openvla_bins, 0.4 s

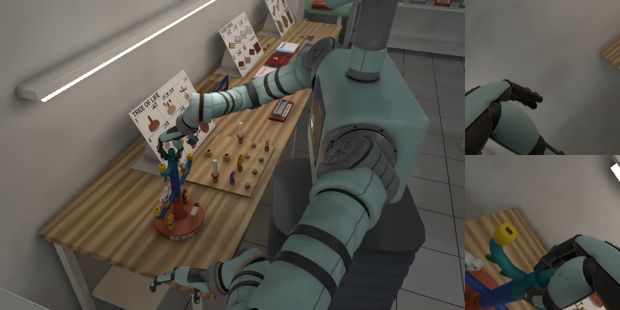R -179 6 1076, 0 78 63, -97 -15 19, 22, tips 13 23 104, 18 57 105, 4 58 105. L -123 302 798, -42 70 58, 90 40 17, 81, tips 13 10 103, 18 -89 104, 3 -90 105. Base. Camera 925, 0 -80 -60

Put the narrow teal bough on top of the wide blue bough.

128 130 129 128 128 128 84 127 112 132 129 137 130 128 135 130 128 128 128 128 128 128 255 128 128 128 128 128 128 128 128 128 128 128 128
